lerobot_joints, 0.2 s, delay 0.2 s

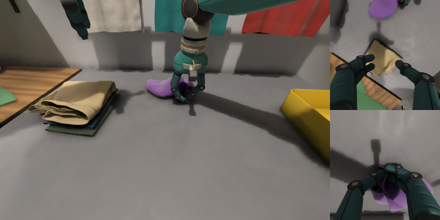R joints 86 22 -83 57 80 -69 -39, 577 -26 810, 14 2 -99, -7 100 1, 1, tips 0 -8 144, 12 10 145, -12 10 145. L joints 86 63 -63 103 -94 90 -90, 501 204 1010, 17 0 -98, -84 -52 -15, 45, tips 0 31 145, 12 -31 146, -12 -30 147. Torso joints 479. Base. Head 5 38. Camera 194 8 1046, 79 7 -62, 9 -100 0
{"right_j1.pos": 86.3, "right_j2.pos": 22.1, "right_j3.pos": -82.9, "right_j4.pos": 57.3, "right_j5.pos": 80.4, "right_j6.pos": -69.1, "right_j7.pos": -39.2, "right_grip.pos": 1, "right_thumb_x.pos": 0.0, "right_thumb_y.pos": -8.3, "right_thumb_z.pos": 143.7, "right_index_x.pos": 11.5, "right_index_y.pos": 9.5, "right_index_z.pos": 145.4, "right_middle_x.pos": -11.5, "right_middle_y.pos": 10.3, "right_middle_z.pos": 145.5, "left_j1.pos": 86.4, "left_j2.pos": 63.3, "left_j3.pos": -63.0, "left_j4.pos": 103.1, "left_j5.pos": -93.9, "left_j6.pos": 89.9, "left_j7.pos": -90.5, "left_grip.pos": 35, "left_thumb_x.pos": 0.0, "left_thumb_y.pos": 31.3, "left_thumb_z.pos": 145.1, "left_index_x.pos": 11.5, "left_index_y.pos": -30.7, "left_index_z.pos": 146.5, "left_middle_x.pos": -11.5, "left_middle_y.pos": -30.4, "left_middle_z.pos": 147.1, "t1.pos": 479.4, "forward.pos": 0.0, "left.pos": 0.0, "turn_left.pos": 0.0, "pan.pos": 5.0, "tilt.pos": 38.0}

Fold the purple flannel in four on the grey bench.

{"right_j1.pos": 91.2, "right_j2.pos": 27.1, "right_j3.pos": -83.2, "right_j4.pos": 66.3, "right_j5.pos": 81.2, "right_j6.pos": -71.7, "right_j7.pos": -34.1, "right_grip.pos": 0, "right_thumb_x.pos": 0.0, "right_thumb_y.pos": -1.3, "right_thumb_z.pos": 140.7, "right_index_x.pos": 11.5, "right_index_y.pos": 3.7, "right_index_z.pos": 143.2, "right_middle_x.pos": -11.5, "right_middle_y.pos": 5.1, "right_middle_z.pos": 143.2, "left_j1.pos": 86.4, "left_j2.pos": 63.3, "left_j3.pos": -63.0, "left_j4.pos": 103.1, "left_j5.pos": -93.9, "left_j6.pos": 89.9, "left_j7.pos": -90.5, "left_grip.pos": 36, "left_thumb_x.pos": 0.0, "left_thumb_y.pos": 31.6, "left_thumb_z.pos": 145.2, "left_index_x.pos": 11.5, "left_index_y.pos": -30.4, "left_index_z.pos": 146.7, "left_middle_x.pos": -11.5, "left_middle_y.pos": -30.3, "left_middle_z.pos": 147.1, "t1.pos": 479.5, "forward.pos": -0.1, "left.pos": 0.0, "turn_left.pos": 0.0, "pan.pos": 5.1, "tilt.pos": 38.0}
